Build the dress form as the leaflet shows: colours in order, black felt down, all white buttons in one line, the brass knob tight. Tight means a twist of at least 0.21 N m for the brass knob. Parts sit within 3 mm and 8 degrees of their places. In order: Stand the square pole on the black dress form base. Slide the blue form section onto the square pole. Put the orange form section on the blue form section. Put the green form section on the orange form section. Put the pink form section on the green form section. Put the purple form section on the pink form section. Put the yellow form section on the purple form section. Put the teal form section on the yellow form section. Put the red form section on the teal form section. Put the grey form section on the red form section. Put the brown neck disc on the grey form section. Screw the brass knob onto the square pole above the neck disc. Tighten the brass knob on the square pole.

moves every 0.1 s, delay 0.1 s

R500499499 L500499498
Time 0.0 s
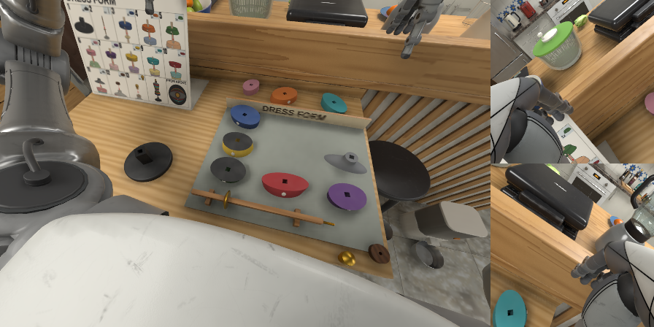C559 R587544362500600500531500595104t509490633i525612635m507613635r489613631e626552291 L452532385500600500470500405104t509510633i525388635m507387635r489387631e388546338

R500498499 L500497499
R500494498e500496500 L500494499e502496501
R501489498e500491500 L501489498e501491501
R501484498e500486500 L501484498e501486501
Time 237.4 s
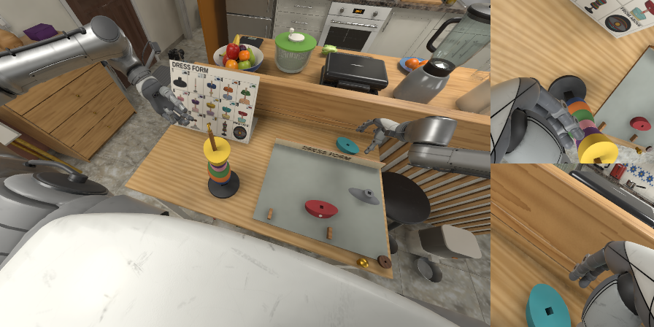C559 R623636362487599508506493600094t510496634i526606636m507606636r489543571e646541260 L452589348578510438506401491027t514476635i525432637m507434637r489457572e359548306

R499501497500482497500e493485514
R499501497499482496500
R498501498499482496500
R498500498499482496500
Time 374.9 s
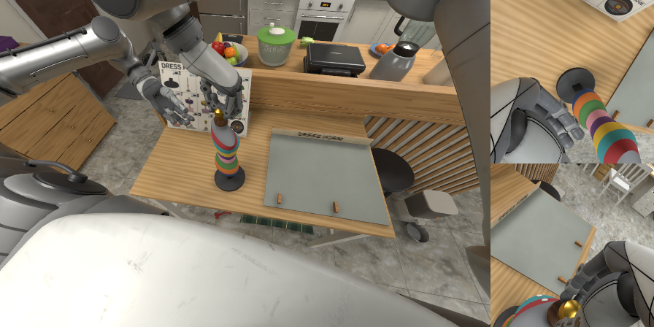C559 R482570333481598505596519478020t515533636i525568637m506571637r489544571e549502312 L453589348578510438506401491027t514476635i525432637m507434637r489457572e361548306

hold
hold
R500500498
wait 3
R501500498500509500500e495498499
R501500497500520500500
R500499497500530500500
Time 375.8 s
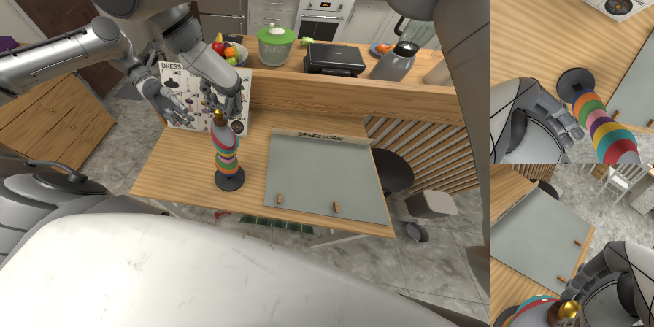C559 R482570333482598506593519469021t515533636i525568637m506571637r489544571e548502312 L453589348578510438506401491027t514476635i525432637m507434637r489457572e360548306

R500499497500536500500e495498498
R500500497500539500500
R500499496500540500500e501497499
R500499497499540500500e504497499
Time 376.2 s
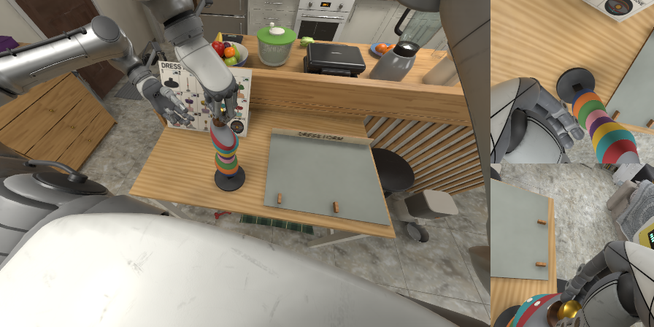C559 R482569333488598515564519426020t515533636i525568637m506571637r489544571e548499311 L453589348578510438506401492027t514476635i525432637m507434637r489457572e361548306

R500500497499540500500
R500499497500540500500e509494498
R499499497500540501500e515498500
R499499498500540501500e519503502
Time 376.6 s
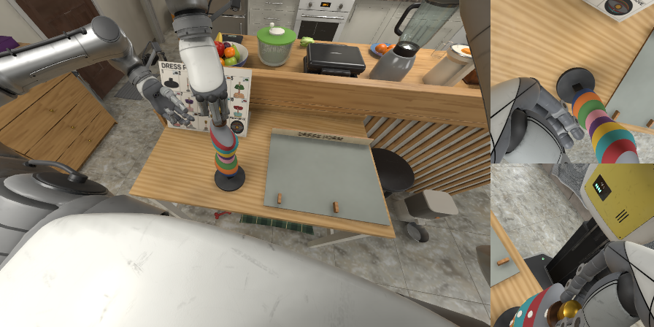C559 R482570332500598519510519402020t515533636i525568637m506571637r489544571e553497310 L453589348578510438506401492027t514476635i525432637m507434637r489457572e360548306

R500499498500540501500e523509505
R499499499500540500500
R499500499500540501500e523502500
R499500499500540501500
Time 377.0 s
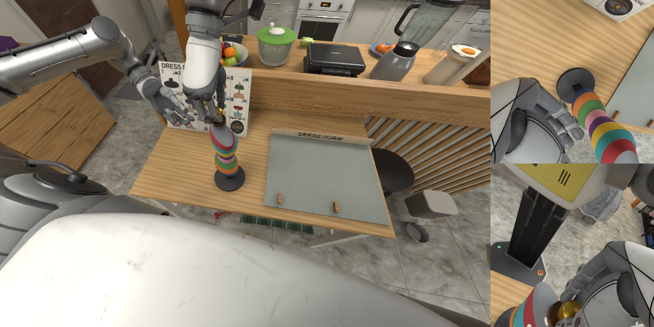C559 R482570331511598516453519414020t515533636i525567637m506571637r489544571e562497310 L453589348578510438506401492027t514476635i525432637m507434637r489457572e360548306

R500499499500540501500
R499499499501539500500
R499499499501539500500e502469480
R500499500501540501500
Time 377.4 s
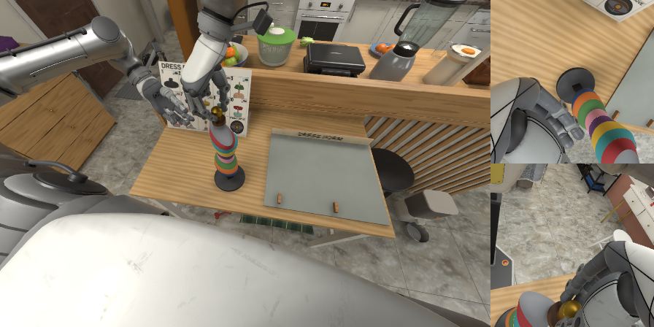C559 R481570331519598507412520456020t515533636i525567637m506571637r489544571e566488304 L453589348578510438506401492027t514476635i525432637m507434637r489457572e360548306

R500499500501540501500e495468478
R500499500501540500500
R500499501501540500500
R501499501501540500500
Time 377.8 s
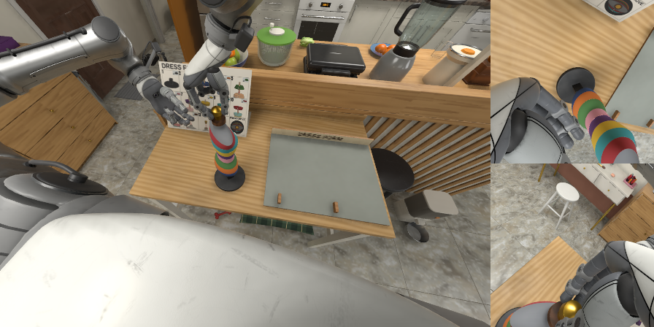C559 R480570332519598495403520514020t515533636i525567637m506571637r489544571e560472292 L453589348578510438506401492027t514476635i525432637m507434637r489457572e360548306

R501499500501539499500e454466460
R502499499502532499500e460477467
R502499500502524500500e470486476
R503499500501513500500
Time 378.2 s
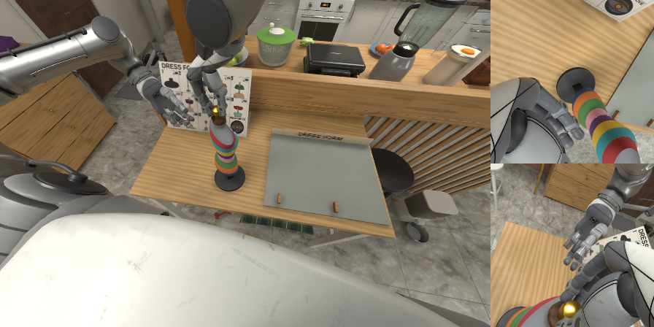C559 R480570332514598486423520561020t515533636i525567637m506571637r489544571e545460278 L453589348578510438506401491027t514476635i525432637m507434637r489457572e361548306

hold
hold
hold
hold
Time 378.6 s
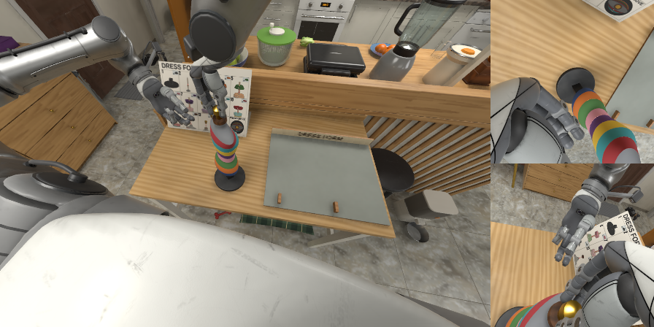C559 R480570332513598485428520566020t515533636i525567637m506571637r489544571e543460276 L453589348578510438506401492027t514476635i525432637m507434637r489457572e360548306

hold
Re510505509
R501499498e521509516
Re527513521
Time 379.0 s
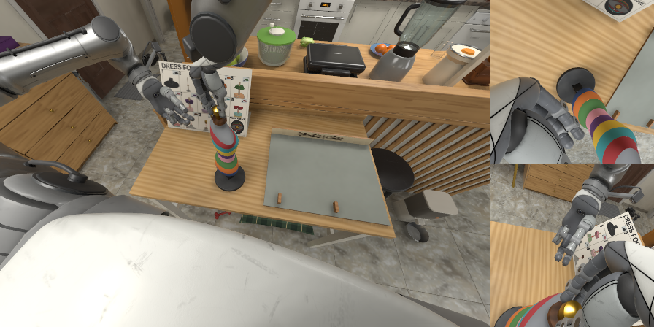C559 R480570332513598486428520566020t515533636i525567637m506571637r489544571e547461279 L453589348578510438506401491027t514476635i525432637m507434637r489457572e361548306

Re530517524
Re533522527
R500499498e534527530
R500499498500500500500e534532531
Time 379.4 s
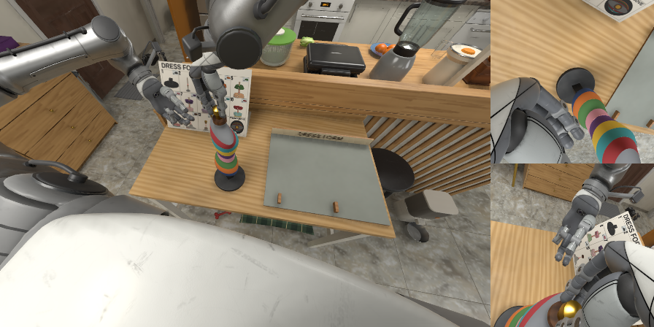C559 R480569332514598486428520566020t515533636i525567637m506571637r489544571e561469289 L453589348578510438506401491027t514476635i525432637m507434637r489457572e360548306

Re533538532
Re530542531
Re526545530
R501499498500501500500e521546527
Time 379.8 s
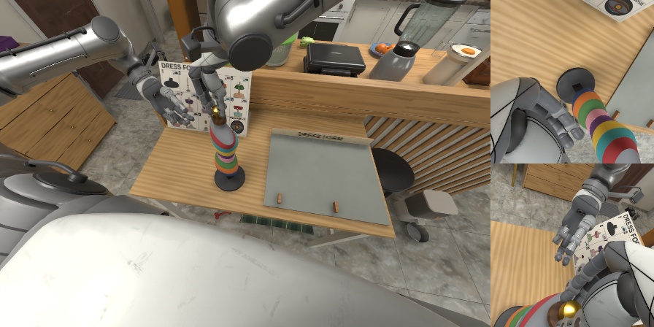C559 R480570332514598486428520566020t515533636i525567637m506571637r489544571e574486301 L453589348578510438506401491027t514476635i525432637m507434637r489457572e360548306

R501499499500508500500e509528516
R501499499500517500500
R500499498500527500500
R501499499500535500500
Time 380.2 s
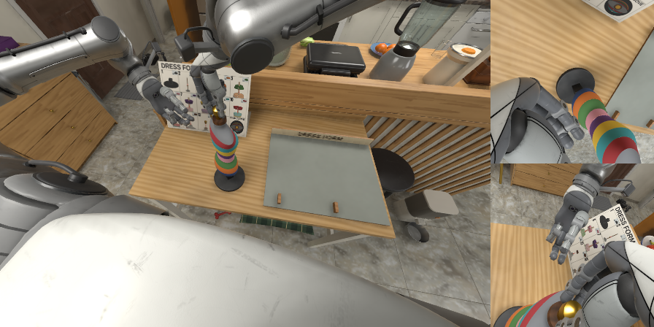C559 R480570332510598483441520578020t515533636i525567637m506571637r489544571e575490304 L453589348578510438506401492027t514476635i525432637m507434637r489457572e360548305

R502499499501538500500
R503499500501539499500e473483493
R503499500500539499500
R502499499500539500500
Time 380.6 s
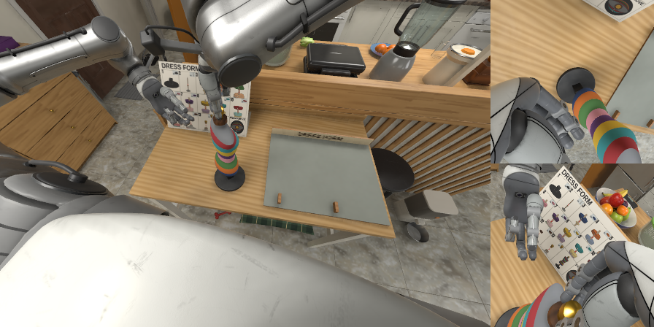C559 R480570333500598481493519598020t515533636i525567637m506571637r489544571e565484301 L453589348578510438506401492027t514476635i525432637m507434637r489457572e360548306

R502499498500539499500e467487492
R503499498500540499500
R503499498501539499500e465488490
R503499498500539499500e464488489
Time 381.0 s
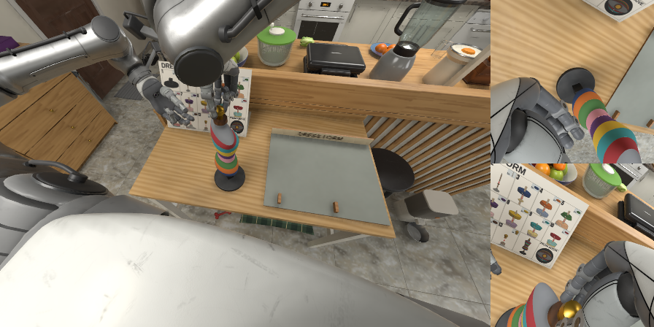C559 R481570333489598484548520585020t515533636i525567636m506571637r489544571e553478297 L453589348578510438506401492027t514476635i525432637m507434637r489457572e361548306

R503499497500539499500
R503499497500539499500
R502499497500533500500
R502499497500525500500
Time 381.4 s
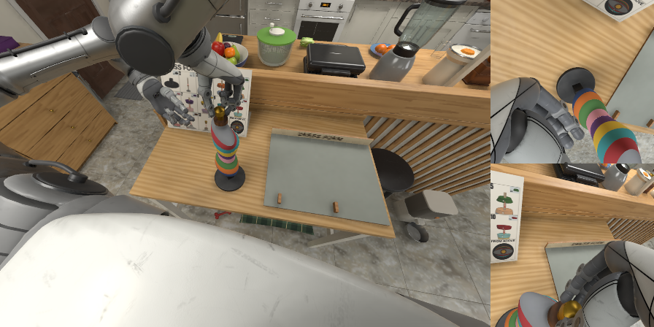C559 R481570334482598493587519545020t515533636i525567636m506571637r489544571e542476295 L453589348578510438506401492027t514476635i525432637m507434637r489457572e361548306

R502499498500514499500
R501499498
hold
hold
